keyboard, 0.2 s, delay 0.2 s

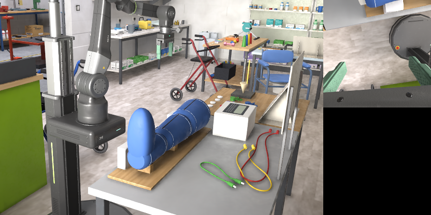R 30 343 1943, 0 100 0, -52 0 -85, 110. Base. Camera 737, 1 31 95, 100 -3 0

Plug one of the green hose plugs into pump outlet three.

B 3 19 -1.4
